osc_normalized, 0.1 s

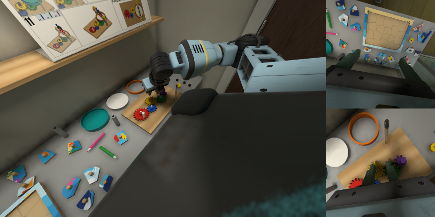R 471 -387 830, 39 -17 -91, -40 -91 0, 30. L 490 249 1004, 0 0 -100, 0 100 0, 110. Base. Head -55 52. Camera 177 -61 1243, 36 -51 -78, -82 -58 0

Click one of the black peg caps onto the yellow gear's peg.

[-0.009, -0.140, 0.021, 0.031, 0.059, -0.018, 0.45, 0.000, 0.000, 0.000, 0.000, 0.000, 0.000, -1.00, 0.000, 0.000, 0.000, 0.000, 0.000]
